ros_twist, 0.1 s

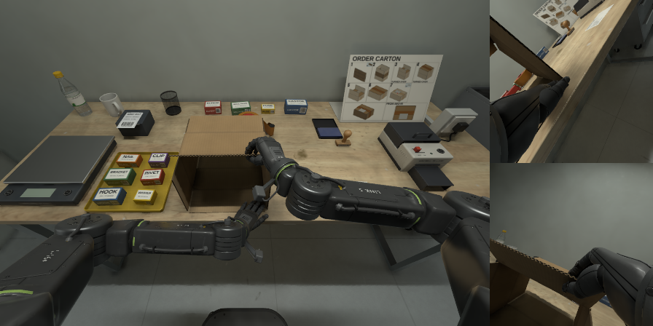R 480 -10 1114, 51 50 -70, 78 5 62, 0, tips 12 31 105, 16 43 104, 4 43 106, -11 44 102, -23 42 92. L 380 -18 867, 6 -3 -100, -90 43 -7, 25, tips 46 -87 62, 23 -121 81, 4 -129 86, -15 -122 82, -34 -104 71. Base. Head 0 49. Camera 130 0 1476, 66 0 -75, 0 -100 0

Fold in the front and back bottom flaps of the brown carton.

right_twist: {linear: {x: 0.000, y: 0.000, z: 0.000}, angular: {x: 0.00, y: 0.00, z: 0.00}}
right_gripper: {position: 0.001}
right_thumb: {thumb_x: 0.000, thumb_y: 0.000, thumb_z: 0.000}
right_index: {index_x: 0.001, index_y: 0.013, index_z: 0.002}
right_middle: {middle_x: -0.001, middle_y: 0.012, middle_z: 0.003}
right_ring: {ring_x: -0.002, ring_y: 0.011, ring_z: 0.001}
right_little: {little_x: 0.004, little_y: 0.014, little_z: -0.002}
left_twist: {linear: {x: 0.000, y: 0.000, z: 0.000}, angular: {x: 0.00, y: 0.00, z: 0.00}}
left_gripper: {position: 0.010}
left_thumb: {thumb_x: 0.000, thumb_y: 0.000, thumb_z: 0.000}
left_index: {index_x: 0.000, index_y: 0.000, index_z: 0.000}
left_middle: {middle_x: 0.000, middle_y: 0.000, middle_z: 0.000}
left_ring: {ring_x: 0.000, ring_y: 0.000, ring_z: 0.000}
left_little: {little_x: 0.000, little_y: 0.000, little_z: 0.000}
cmd_vel: {linear: {x: 0.000, y: 0.000}, angular: {z: 0.00}}
head: {pan: 0.00, tilt: 0.00}
